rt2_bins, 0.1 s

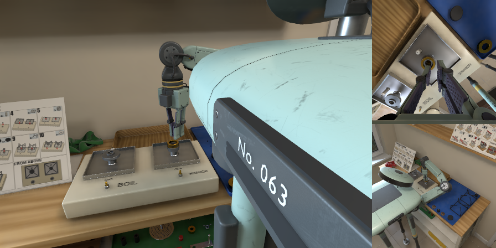R 535 184 160, 0 0 -100, -71 -71 0, 14. Base. Camera -74 233 443, 91 -13 -39, -15 -99 -4

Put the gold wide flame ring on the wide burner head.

0 128 128 128 128 128 128 225 121 128 128
